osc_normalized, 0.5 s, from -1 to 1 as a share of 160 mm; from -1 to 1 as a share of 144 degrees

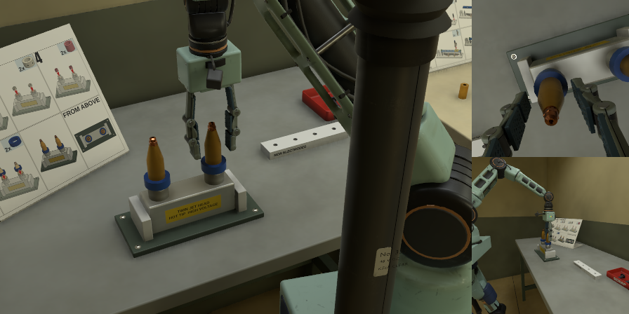R 491 180 157, -1 0 -100, -20 98 0, 56. Base. Camera -476 335 775, 82 -17 -55, -21 -98 -2

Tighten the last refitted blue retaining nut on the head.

[-0.022, -0.008, 0.517, 0.000, 0.002, 0.058, -0.16, 0.000, 0.000, 0.000]
